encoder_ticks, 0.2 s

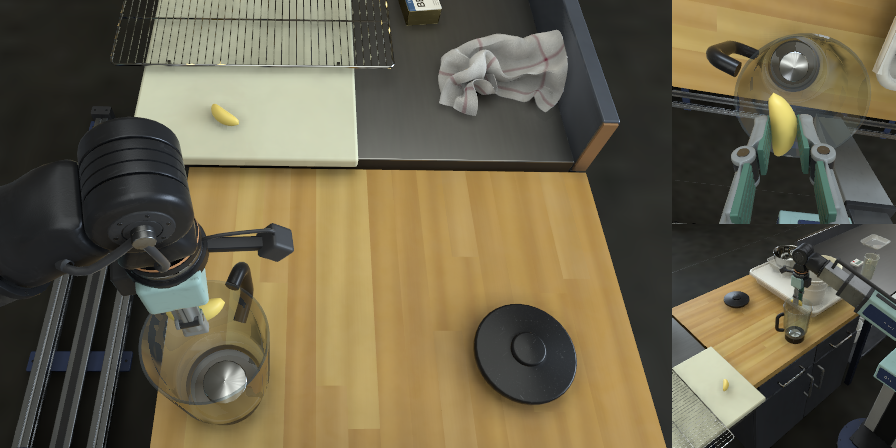R joints 74 110 76 79 0 -110 4, 207 -557 239, 1 0 -100, -98 -21 -1, 22. Torso joints 680. Base. Camera -13 -676 792, 50 -5 -86, -2 -100 5
2895,3295,76,79,2052,801,2092,22,680,0,0,2048

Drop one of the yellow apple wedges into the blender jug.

2912,3286,74,77,2047,810,2073,14,680,0,0,2048
